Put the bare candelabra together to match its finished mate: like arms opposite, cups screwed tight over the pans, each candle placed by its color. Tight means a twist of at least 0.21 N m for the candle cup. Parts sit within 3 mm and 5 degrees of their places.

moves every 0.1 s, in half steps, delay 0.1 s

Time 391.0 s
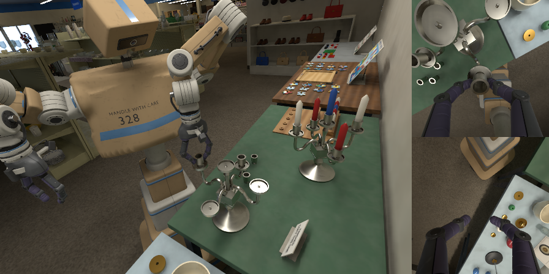C531 R382593345501600500598499480036t500473646i500526646e329513355 L480602384500600501410501455022t500519646i500480646e514506421

Lt500481492i500528487
Lt500493498i500510497
Lt500501500i500499500
Lt500503500i500497500
Lt500504500i500497500
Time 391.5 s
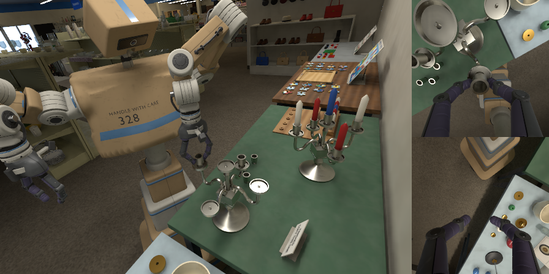C531 R382593345501600500598499480036t500473646i500526646e329513355 L480602384500600501410500456025t500520646i500479646e514506421

hold
hold
hold
Lt500505500i500496500
hold
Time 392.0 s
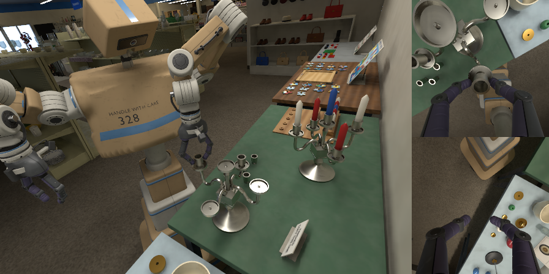C531 R382593345501600500598499480036t500473646i500526646e329513355 L480602384500600501410500456031t500524646i500476646e514506421

Li500496500
Lt500502500
hold
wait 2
L500492503
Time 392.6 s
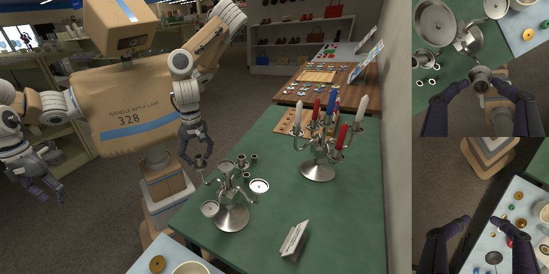C531 R382593345501600500598499480036t500473646i500526646e329513355 L480602384500600501410500456041t500529646i500472646e514506421

L500484503t500501500i500499500
L501470504
L505462506500498500500
L516466515500490500500i500499500
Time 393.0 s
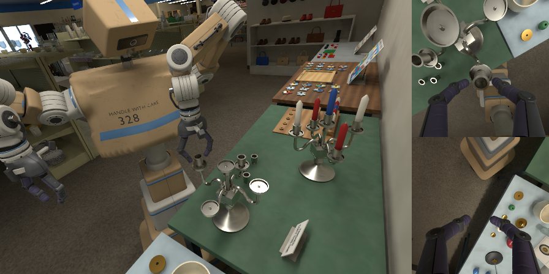C531 R382593345501600500598499480036t500473646i500526646e329513355 L480598384500600501410500456042t500530646i500471646e514505422

L528478526500482500500t500501500i500499500
L543496539500474500500
L554508548500466500500t500502500i500498500
L559514554500462500500t500501500
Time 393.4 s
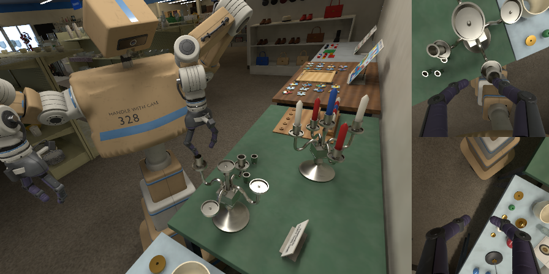C531 R382593345501600500598499480036t500473646i500526646e329513355 L487595389500600500417500444044t500531646i500470646e519502428

L559514557501462499500t500502500i500498500e551508543
L562520557503462497500t500497500e547510541
L561518556501462499500t500501500e548512545
L559516557500462500500t500501500i500499500
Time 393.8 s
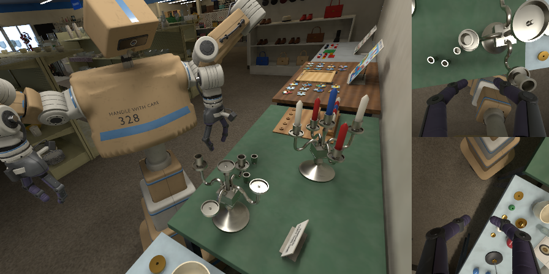C531 R382593345501600500598499480036t500473646i500526646e329513355 L499599400500600500436500423048t500533646i500468646e531504437

L558518558500462500500i500499500
L554520554501462499500
L550524549501462499500i500499500
L543532545500462497500e541540533
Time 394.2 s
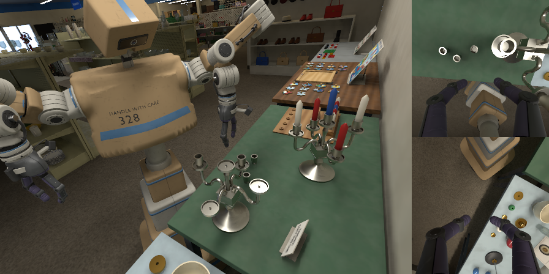C531 R382593345501600500598499480036t500473646i500526646e329513355 L512604413499600500462500407049t500534646i500468646e544510451

L539538543500462497500e539548529
L536542540501462499500e534544529
L538540539500462500500e528538531
L536540540500462500500
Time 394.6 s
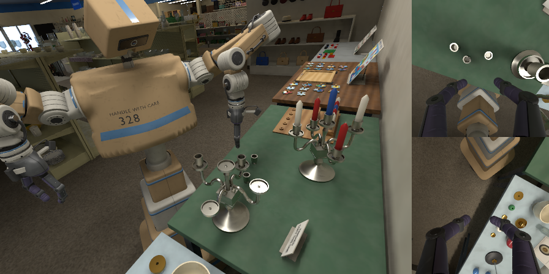C531 R382593345501600500598499480036t500473646i500526646e329513355 L519612420500600500485500401050t500534646i500467646e549517456

L536538540499464499500
L536540540500464497500
L536540540499462499500
L533538540500462500500e519554548
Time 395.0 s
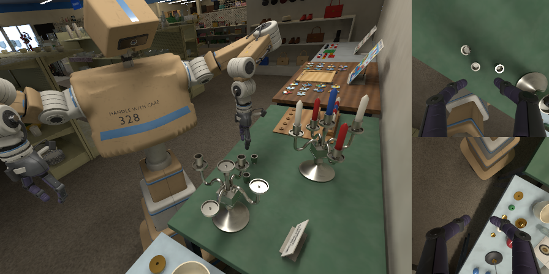C531 R382593345501600500598499480036t500473646i500526646e329513355 L527620428500600500512500401050t500534646i500467646e555526465

L535538542500462500500e515556553
L536538540501462499500e510550550
L536540537500464497500
L531546531499468499500
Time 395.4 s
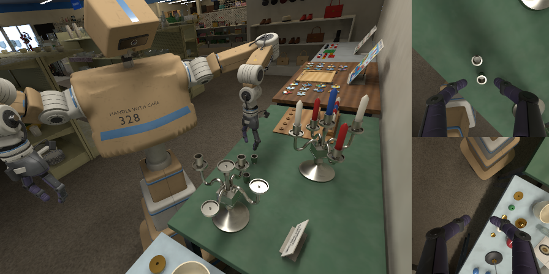C531 R382593345500600500598499480036t500473646i500526646e329513355 L535629436499600500539501408050t500534646i500467646e558537476

L523550525499476499500e501546528
L512556516501486499500e504544507
Re501504499 L504560507501494499500e505538493
Re502502496 L500552503e503530489
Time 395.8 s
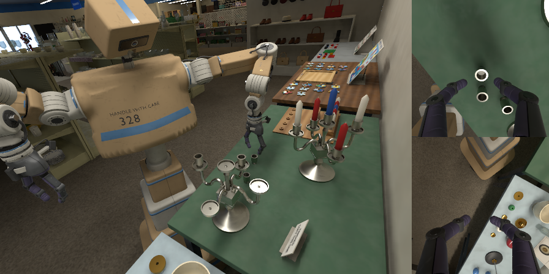C531 R382593345500600499598499480036t500473646i500526646e329514355 L539642440500600501553501415050t500534646i500467646e559549482

L499542501e500522492
L499530501e500518494
L499522501e501514499
L499514501e501512501
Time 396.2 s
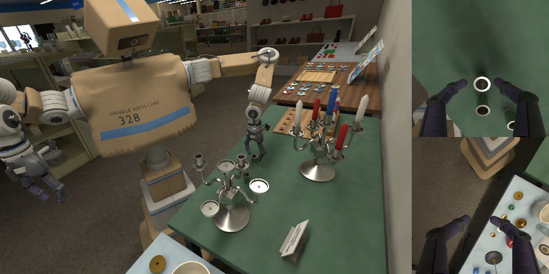C531 R382593345500600499598499480036t500473646i500526646e329514354 L539650441500600501553501415050t500534646i500467646e559552481

L497508500
hold
hold
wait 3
L499496499
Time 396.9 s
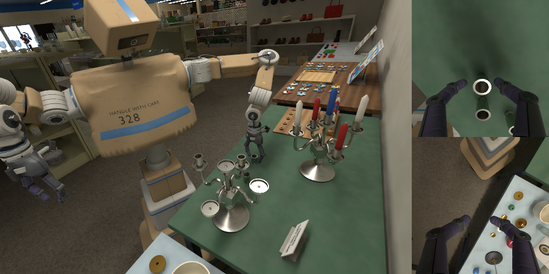C531 R382593345500600500598499480036t500473646i500526646e329514354 L539651440500600501553501415050t500534646i500467646e559554481

hold
L497498500
hold
hold
L499496499t500495500i500505500
